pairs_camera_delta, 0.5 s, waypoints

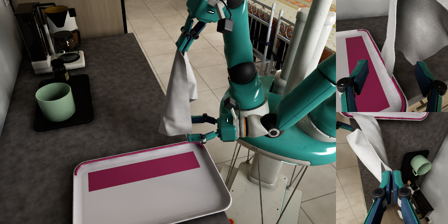R 38 -169 663, -43 62 66, -85 -2 -53, 2. L 73 51 822, -97 5 25, 16 -62 77, 72. Camera 659, -1 -78 -63

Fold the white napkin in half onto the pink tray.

R: position x=+0 y=+0 z=+0 rotation rx=+0.0 ry=+0.0 rz=+0.1 grip=-2 | L: position x=+0 y=+0 z=+0
